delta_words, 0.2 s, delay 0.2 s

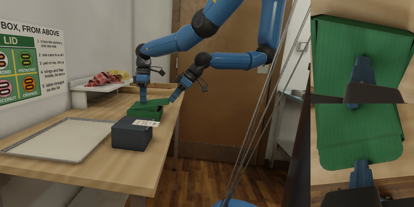R 83 205 905, -57 82 8, 14 0 99, 0. L -53 215 925, 0 100 0, 15 0 99, 0. Base. Camera 1100, 1 24 97, 100 -3 0

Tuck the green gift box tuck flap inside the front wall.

R left 7 down 5 away 1 open 4 L right 0 open 1 B500500500
